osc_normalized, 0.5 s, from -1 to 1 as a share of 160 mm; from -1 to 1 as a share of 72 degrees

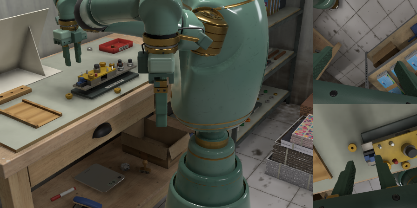R 504 -59 147, -1 0 -100, -65 -76 0, 35. L 184 578 276, 0 0 -100, 0 100 0, 110. Base. Camera 181 1317 638, 2 -90 -43, -100 -1 -1

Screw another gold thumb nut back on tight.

[0.112, 0.164, -0.347, 0.001, -0.004, 0.736, 0.36, 0.000, 0.000, 0.000, 0.000, 0.000, 0.000, -1.00, 0.000, 0.000, 0.000]
